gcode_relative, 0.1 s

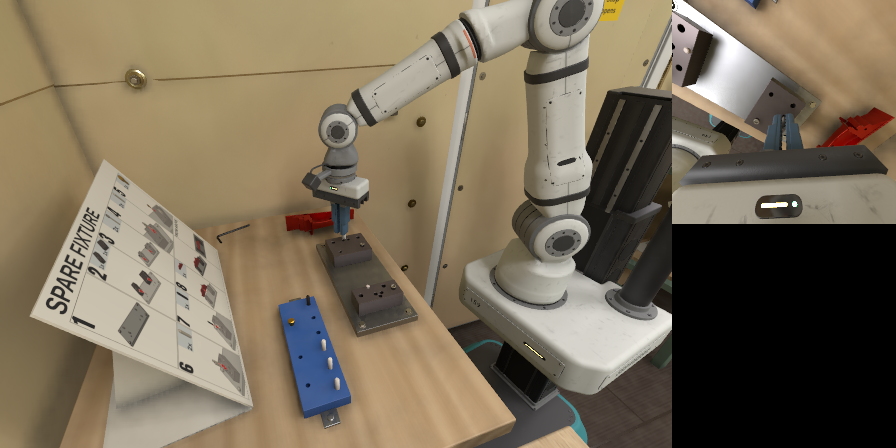R 443 -222 84, 0 0 -100, 51 -86 0, 5. Camera 722 318 473, -38 -76 -53, -89 46 -2

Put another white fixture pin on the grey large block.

G91 G1 X0.1 Y0.3 Z-4.5 A0.0 B0.0 C0.0 S0.3
